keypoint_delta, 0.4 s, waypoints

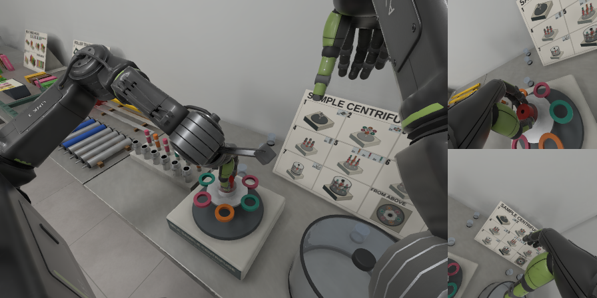R 170 128 327, 0 100 0, 67 0 74, 96, tips 15 -12 123, 21 106 124, 4 106 125, -13 107 122, -28 104 102. L -2 380 355, 0 100 0, -27 0 -96, 23, tips 20 -28 124, 23 -66 125, 5 -65 125, -10 -43 56, -22 -42 51. Base. Camera 550, -2 62 78, 100 3 0

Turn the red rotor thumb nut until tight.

R500500500499500500499500500 L501500501502500513497500485t489471488i498514496m501513494r499500500l501500500 B500500500
